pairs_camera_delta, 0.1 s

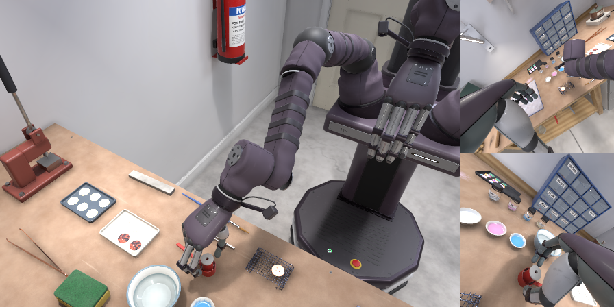R -51 237 752, -8 77 64, -73 39 -56, 45, tips 15 12 140, 24 72 141, 7 72 140, -9 34 66, -22 33 60. L 306 -39 674, 0 74 67, 54 -57 62, 114, tips 15 24 137, 21 -109 141, 4 -109 141, -13 -110 136, -28 -111 118. Camera 719, 0 -74 -67

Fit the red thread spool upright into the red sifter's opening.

R: position x=+0 y=+0 z=+0 grip=+1 thumb thumb_x=+0 thumb_y=+0 thumb_z=+0 index index_x=+1 index_y=-1 index_z=+0 middle middle_x=+0 middle_y=+0 middle_z=+0 ring ring_x=+0 ring_y=-1 ring_z=+4 little little_x=+0 little_y=-1 little_z=+2 | L: position x=+0 y=+0 z=+0 rotation rx=+0.0 ry=-0.1 rz=+0.1
